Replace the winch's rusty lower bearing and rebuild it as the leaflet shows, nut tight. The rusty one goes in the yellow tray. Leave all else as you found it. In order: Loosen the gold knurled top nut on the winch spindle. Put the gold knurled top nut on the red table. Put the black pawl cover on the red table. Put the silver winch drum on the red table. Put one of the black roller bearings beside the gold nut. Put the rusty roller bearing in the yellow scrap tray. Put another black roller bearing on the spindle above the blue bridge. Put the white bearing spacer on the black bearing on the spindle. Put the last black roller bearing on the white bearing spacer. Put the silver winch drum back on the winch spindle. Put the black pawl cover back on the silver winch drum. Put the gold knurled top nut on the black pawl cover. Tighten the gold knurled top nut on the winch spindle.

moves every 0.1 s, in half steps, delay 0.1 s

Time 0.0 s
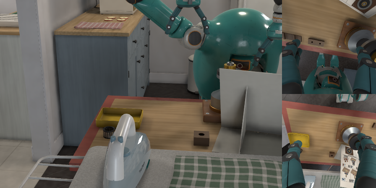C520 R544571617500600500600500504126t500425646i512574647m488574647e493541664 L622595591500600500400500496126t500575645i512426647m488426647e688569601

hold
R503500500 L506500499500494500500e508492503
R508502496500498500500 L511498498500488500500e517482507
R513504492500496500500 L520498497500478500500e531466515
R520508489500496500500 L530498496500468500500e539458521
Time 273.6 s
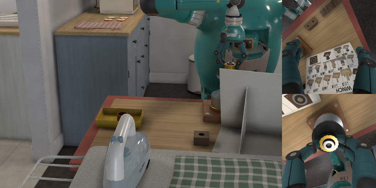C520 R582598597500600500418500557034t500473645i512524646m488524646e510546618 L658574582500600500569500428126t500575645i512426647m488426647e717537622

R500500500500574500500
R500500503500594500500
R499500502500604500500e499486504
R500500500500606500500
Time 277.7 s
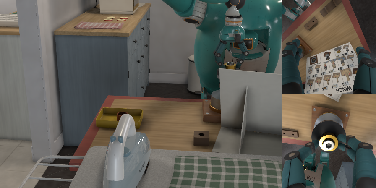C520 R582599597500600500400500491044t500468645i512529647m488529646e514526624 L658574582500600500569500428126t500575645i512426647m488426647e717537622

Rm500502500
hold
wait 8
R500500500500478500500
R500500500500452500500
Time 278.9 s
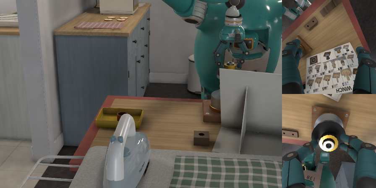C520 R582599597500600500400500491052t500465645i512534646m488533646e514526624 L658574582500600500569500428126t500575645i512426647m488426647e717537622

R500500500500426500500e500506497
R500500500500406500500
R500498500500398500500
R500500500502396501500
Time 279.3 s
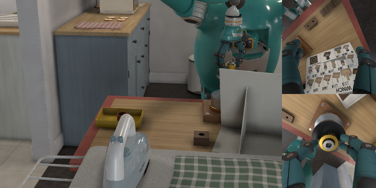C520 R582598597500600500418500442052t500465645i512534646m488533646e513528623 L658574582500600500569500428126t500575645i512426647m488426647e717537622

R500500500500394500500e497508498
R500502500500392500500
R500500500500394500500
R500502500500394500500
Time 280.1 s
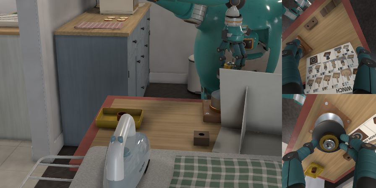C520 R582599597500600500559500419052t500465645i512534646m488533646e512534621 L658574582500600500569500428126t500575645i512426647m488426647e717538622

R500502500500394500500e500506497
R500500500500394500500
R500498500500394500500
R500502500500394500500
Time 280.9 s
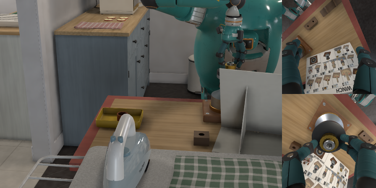C520 R582599597500600500578500562052t500465645i512534646m488533646e511540619 L658574582500600500569500428126t500575645i512426647m488426647e717537622

R500500500500394500500e498506499
R500500500500394500500
R500500500500394500500
R500502500500394500500
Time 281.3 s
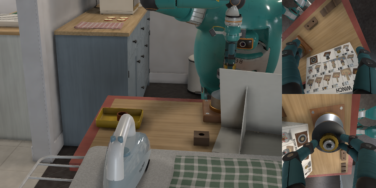C520 R582598597500600500510500599052t500465645i512534646m488533646e510542619 L658573582500600500569500428126t500575645i512426647m488426647e717537623

R500500500500396500500e500510497
R500500500500400500500
R500498500500416500500
R500500500500440500500
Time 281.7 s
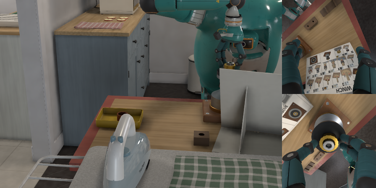C520 R582599597500600500437500578052t500465645i512534646m488533646e510545618 L658574582500600500569500428126t500575645i512426647m488426647e717537622

R500500500500468500500
hold
hold
Rt500504500i500496500m500496500
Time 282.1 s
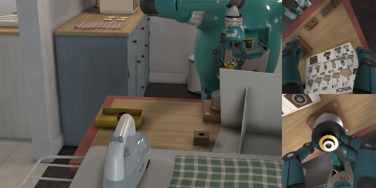C520 R582599597500600500417500556052t500465645i512534646m488533646e510546618 L658574582500600500569500428126t500575645i512426647m488426647e717537622

Rt500505500i500495500
Rt500505500i500495500m500495500
Rt500505500i500495500m500495500
Rt500505500i500495500m500495500
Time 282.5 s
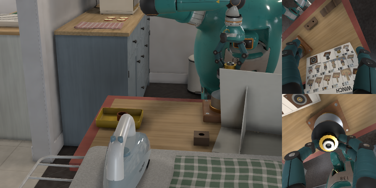C520 R582599597500600500418500557043t500469646i512529647m488529646e510546618 L658574582500600500569500428126t500575645i512426647m488426647e717537622

Rt500499500i500495500m500496500
Rt500499500i500495500m500496500
Rt500507498i500497499m500497499
Rt500519495i500490497m500489497
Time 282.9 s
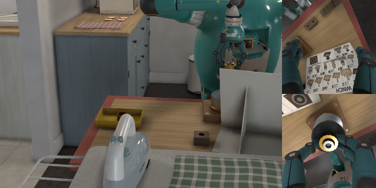C520 R582599597500600500418500557039t500469646i512525647m488525647e510546618 L658574582500600500569500428126t500575645i512426647m488426647e717537622

Rt500529489i500482494m500482494
Rt500530488i500479493m500479493
Rt500530488i500478492m500478492
Rt500529488
hold
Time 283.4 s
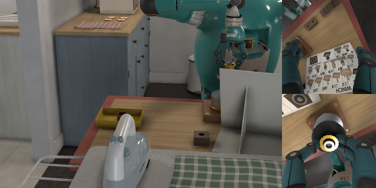C520 R582599597500600500418500557035t500473645i512524646m488524646e510546618 L658574582500600500569500428126t500575645i512426647m488426647e717537622

hold
R500498500500508500500
R500500500500518500500e500488503
R500500500498528499500
R500500500498536499500
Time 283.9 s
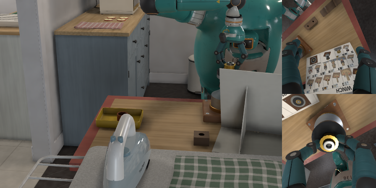C520 R582599597500600500423500564035t500473645i512524646m488524646e511545618 L658574582500600500569500428126t500575645i512426647m488426647e717537622

R500500500500540500500
R500500500500542500500
R500500500500542500500
R500498500500542500500
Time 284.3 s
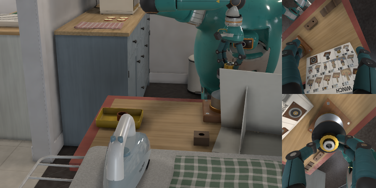C520 R582599597500600500446500584035t500473645i512524646m488524646e510544618 L658574582500600500569500428126t500575645i512426647m488426647e717537622

R500498500500540500500
R500500500500540500500
R500500500500542500500
R500500500500542500500
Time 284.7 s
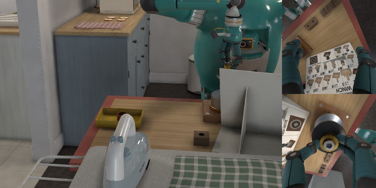C520 R582599597500600500475500597035t500473645i512524646m488524646e511544618 L658574582500600500569500428126t500575645i512426647m488426647e717537622

R500498500500542500500e499486504
R500498500500540500500
R500498500500540500500
R500498500500542500500
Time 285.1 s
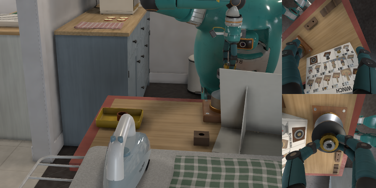C520 R582599597500600500506500600035t500473645i512524646m488524646e511542619 L658574582500600500569500428126t500575645i512426647m488426647e717537622

R499498502499542502500
R499498502499542502500
R499498502500540500500
R499498502500540500500
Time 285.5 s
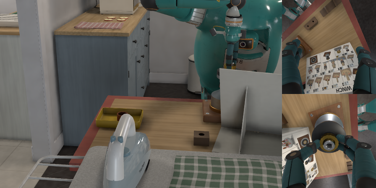C520 R582599597500600500537500593035t500473645i512524646m488524646e511541619 L658574582500600500569500428126t500575645i512426647m488426647e717537622

R500498500500542500500
R500498500500542500500
R500500500498540499500e499490504
R500500500500540500500
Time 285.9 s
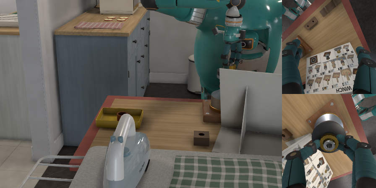C520 R582599597500600500564500577035t500473645i512524646m488524646e511541619 L658574582500600500569500428126t500575645i512426647m488426647e717537622

R500500500500542500500
R500500500500542500500
R499500502500540500500
R499500502500540500500
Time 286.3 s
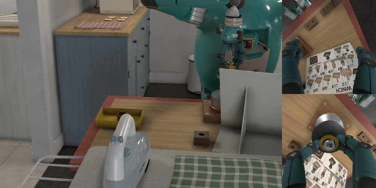C520 R582599597500600500584500554035t500473645i512524646m488524646e511539620 L658574582500600500569500428126t500575645i512426647m488426647e717537622

R500500500499542502500
R500500500500542500500e503488502
R500500500500540500500
R500500500500542500500
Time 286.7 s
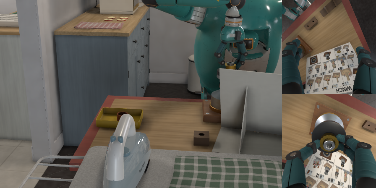C520 R582599597500600500597500525034t500473645i512524646m488524646e511538620 L658574582500600500569500428126t500575645i512426647m488426647e717538622

R500500500500542500500
R500498500500540500500
R500500500500540500500
R498500499500542500500
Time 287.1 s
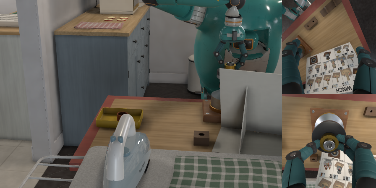C520 R582599597500600500600500494034t500473645i512524646m488524646e511537620 L658574582500600500569500428126t500575645i512426647m488426647e717538622

R498498499500542500500
R498500499502540501500
R498500499500540500500e503488502
R498500499499542502500
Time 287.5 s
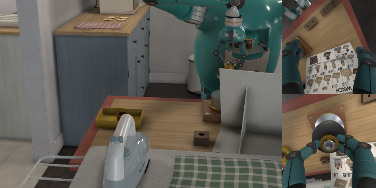C520 R582599597500600500593500464034t500473645i512525646m488524646e511537620 L658574582500600500570500428126t500575645i512426647m488426647e717538622

R498500499500542500500
R498500499500542500500
R498500499500542500500
R500500500500540500500
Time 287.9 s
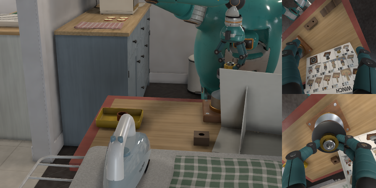C520 R582599597500600500577500436034t500473645i512524646m488524646e511535621 L658574582500600500570500428126t500575645i512426647m488426647e717537622

R498500499500542500500
R498500499502542501500
R498500499502542501500
R498500499500542500500e502490504
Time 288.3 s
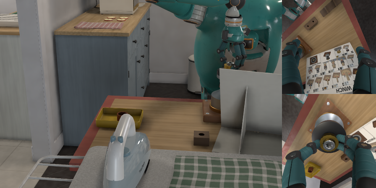C520 R582599597500600500554500416034t500473645i512524646m488524646e511534621 L658574582500600500569500428126t500575645i512426647m488426647e717537622

R498500499500542500500
R500500500500540500500
R500500500500530500500
R498500499500520500500
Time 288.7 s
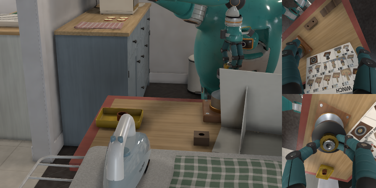C520 R582599597500600500527500404034t500473645i512524646m488524646e512533622 L658574582500600500569500428126t500575645i512426647m488426647e717537622

R498500499500516500500
R498500499500516500500
R500500500500496500500
hold
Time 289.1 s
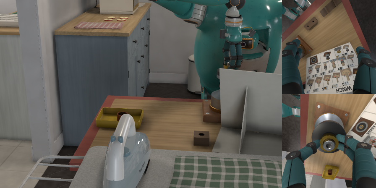C520 R582599597501600500518500402034t500473645i512524646m488524646e512533622 L658574582500600500569500428126t500575645i512426647m488426647e717537622

hold
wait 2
R500500500500502500500
R500500500500504500500
R500500500500506500500
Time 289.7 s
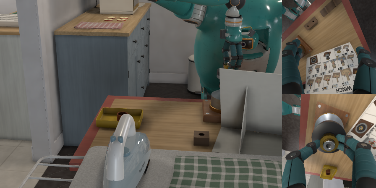C520 R582599597500600500521500402034t500473645i512524646m488524646e512533622 L658574582500600500569500428126t500575645i512426647m488426647e717537622

R500500500500508500500
R500500500500508500500t500528489
R500500500500508500500
R498500499500510500500
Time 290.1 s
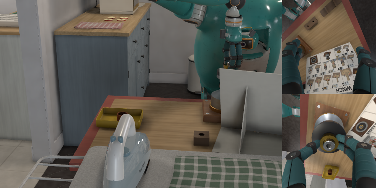C520 R582599597500600500517500401034t500473645i512524646m488525646e512533622 L658574582500600500569500428126t500575645i512426647m488426647e717537622

R498500499500510500500
R498500499500508500500
hold
R498500499500504500500
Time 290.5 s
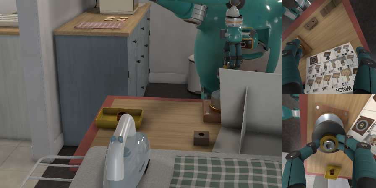C520 R583599597500600500513500401034t500473645i512524646m488525646e512533622 L658574582500600500569500428126t500575645i512426647m488426647e717537622

hold
R498498499500504500500
R498498499500506500500
hold
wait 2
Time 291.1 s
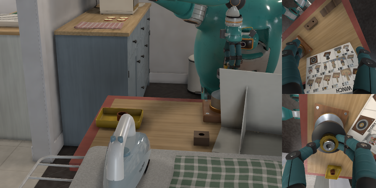C520 R583599597500600500511500401034t500473645i512524646m488525646e512533622 L658574582500600500569500428126t500575645i512426647m488426647e717537622

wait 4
Rt500515496i500489497m500488497
Rt500499500i500499500m500499500
Rt500499500i500501500m500501500
Rt500498500i500503500m500503500
Rt500498500i500504500m500504500
Rt500493500i500510500m500508500
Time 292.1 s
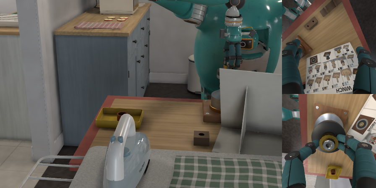C520 R582599597500600500510500401040t500470645i512526646m488527646e512533622 L658574582500600500569500428126t500575645i512426647m488426647e717537622

Rt500492500m500507500
Rt500496500m500506500
Rt500499500
hold
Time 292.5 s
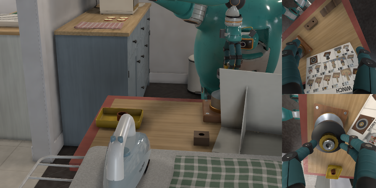C520 R582599597500600500510500400055t500463645i512535646m488535646e512533622 L658574582500600500569500428126t500575645i512426647m488426647e717537622

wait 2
R500486500t500492500i500509500m500509500
R500470500t500483500i500517500m500517500
R500452500t500476500i500524500m500524500
R499442502t500474500i500524500m500524500
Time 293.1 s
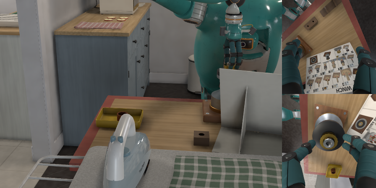C520 R582596597500600500510500401070t500456646i512543647m488543647e512531622 L658574582500600500569500428126t500575645i512426647m488426647e717537622

R490442500t500478500i500519501m500519501
R478446499t500485499i500512500m500512500e489478522
R463456501t500494499i500508499m500508499
R450466501t500498500
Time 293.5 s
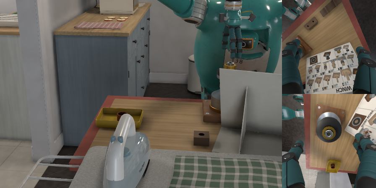C520 R580583597501600500510499401126t500427646i512570647m488570647e511527626 L658574582500600500570500428126t500575645i512426647m488426647e717537622

R442470503
R442468503i500501500m500501500
R444468502
R444472502
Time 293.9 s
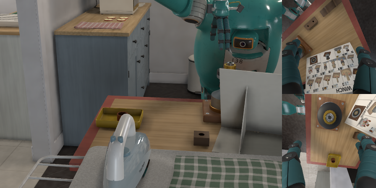C520 R568576597501600499510499401126t500425646i512574646m488574646e503527633 L658574582500600500569500428126t500575645i512426647m488426647e717537622

R443478501
R438486500
R437492499
R437494499
